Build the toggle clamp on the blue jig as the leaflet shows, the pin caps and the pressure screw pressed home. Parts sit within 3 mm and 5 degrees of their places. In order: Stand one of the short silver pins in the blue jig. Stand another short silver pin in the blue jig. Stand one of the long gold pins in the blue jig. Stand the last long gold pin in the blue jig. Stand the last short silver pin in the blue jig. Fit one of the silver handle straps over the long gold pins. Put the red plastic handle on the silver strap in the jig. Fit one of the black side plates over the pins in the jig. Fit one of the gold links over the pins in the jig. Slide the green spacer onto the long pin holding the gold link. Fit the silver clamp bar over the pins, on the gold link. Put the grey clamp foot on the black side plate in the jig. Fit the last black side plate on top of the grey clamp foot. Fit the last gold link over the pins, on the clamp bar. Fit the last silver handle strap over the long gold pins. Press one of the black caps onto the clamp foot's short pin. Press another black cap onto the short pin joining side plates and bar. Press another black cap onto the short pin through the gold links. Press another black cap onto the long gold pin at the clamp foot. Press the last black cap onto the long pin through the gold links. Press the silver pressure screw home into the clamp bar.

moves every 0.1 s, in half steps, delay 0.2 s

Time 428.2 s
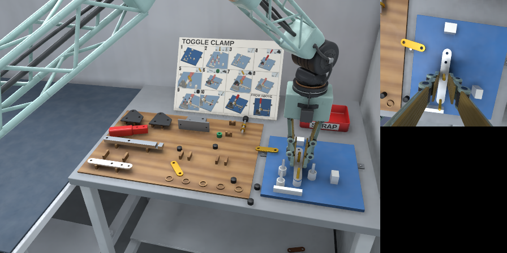C533 R575674457500600500596500472023e493519410

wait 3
R499500498500500500510
R499500498500500500509
hold
hold
R500498500
R500486500
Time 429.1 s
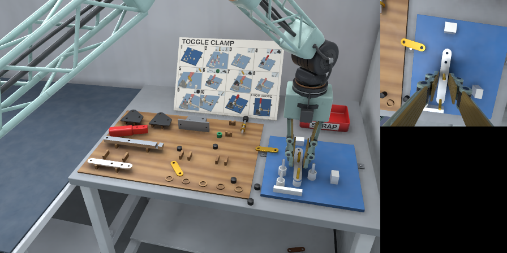C533 R575674457500600500596500472032e493519410

R500470500
R500454500
R498448501
R493452504
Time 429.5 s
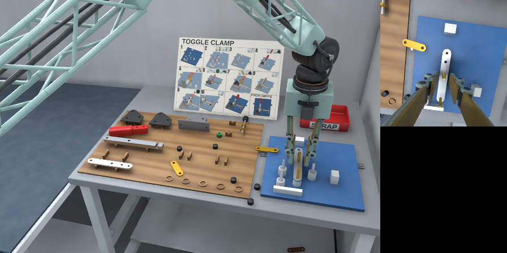C533 R575669457500600500596500472032e491515409

R481464507500500500509
R460478518498496501500
R437484527498490501500
R419492536500480500500
